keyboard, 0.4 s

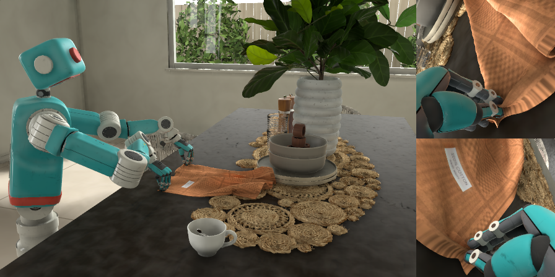R -137 469 1152, 3 100 -1, 95 -3 -33, 0, tips 9 20 81, 14 29 81, 3 30 83, -8 28 80, -18 30 72. L -83 468 1390, 3 100 -1, -98 3 21, 0, tips 9 -27 83, 15 -33 83, 2 -34 83, -8 -28 80, -18 -30 72. Camera 480, 0 26 97, 100 0 0

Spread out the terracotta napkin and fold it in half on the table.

R> a3 r31 s14 q2 thumb 0 1 -1 L> a5 r30 s8 q1 l1
